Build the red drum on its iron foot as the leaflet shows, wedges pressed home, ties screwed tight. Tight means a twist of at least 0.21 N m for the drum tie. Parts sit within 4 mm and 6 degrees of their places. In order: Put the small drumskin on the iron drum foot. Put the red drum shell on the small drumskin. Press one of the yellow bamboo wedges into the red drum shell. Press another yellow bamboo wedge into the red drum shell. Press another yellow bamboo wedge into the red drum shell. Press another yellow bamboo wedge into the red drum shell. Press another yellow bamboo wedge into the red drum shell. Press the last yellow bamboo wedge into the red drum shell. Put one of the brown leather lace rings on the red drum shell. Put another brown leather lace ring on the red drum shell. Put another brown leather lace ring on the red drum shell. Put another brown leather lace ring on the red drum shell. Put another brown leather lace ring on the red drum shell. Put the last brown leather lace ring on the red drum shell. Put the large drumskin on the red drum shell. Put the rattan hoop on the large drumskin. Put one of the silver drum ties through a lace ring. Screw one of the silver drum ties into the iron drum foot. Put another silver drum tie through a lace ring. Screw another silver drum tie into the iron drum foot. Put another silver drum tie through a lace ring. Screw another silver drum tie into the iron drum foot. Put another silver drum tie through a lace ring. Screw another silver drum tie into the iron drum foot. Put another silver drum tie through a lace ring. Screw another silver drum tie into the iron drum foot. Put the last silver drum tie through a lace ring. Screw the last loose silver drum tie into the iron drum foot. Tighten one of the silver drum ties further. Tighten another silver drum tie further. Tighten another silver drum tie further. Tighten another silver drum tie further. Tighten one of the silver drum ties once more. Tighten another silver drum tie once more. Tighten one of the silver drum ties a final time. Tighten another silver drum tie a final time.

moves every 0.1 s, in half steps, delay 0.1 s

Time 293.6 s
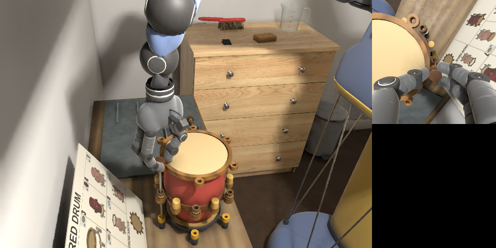C535 R487626392500600499420499440015t500480676i515515677m485520678e515520496

Rt500508497i500497499m500491497e502496495
Rt500503499i500499500m500497499e504488494
R500496500t500499500i500501500m500501500e504484495
Rt500498500i500502500m500502500e504488494
Rt500497500i500504500m500503500
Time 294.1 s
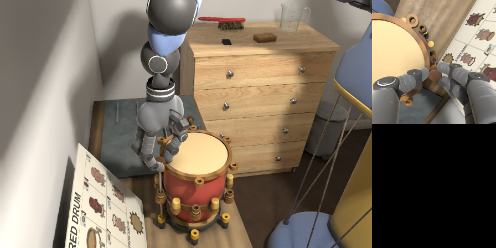C535 R487626392500600498420499440018t500478676i515516678m485522679e516517495

Rt500496500i500504500m500504500
Rt500495500i500508500m500504500
Rt500497500i500509500
Ri500507500
Ri500502500
